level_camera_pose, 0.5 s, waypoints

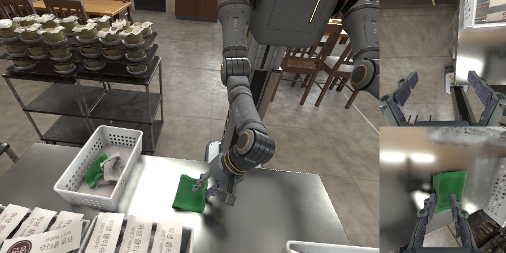R 69 531 328, -42 90 7, -89 -43 16, 32. L 532 402 240, 0 100 0, -100 0 10, 106. Camera 570, 4 66 75, 100 -6 0
R517633332458590507411457516032 L633600310500600500400500510106

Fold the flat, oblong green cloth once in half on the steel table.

R523617332466594501408466517035
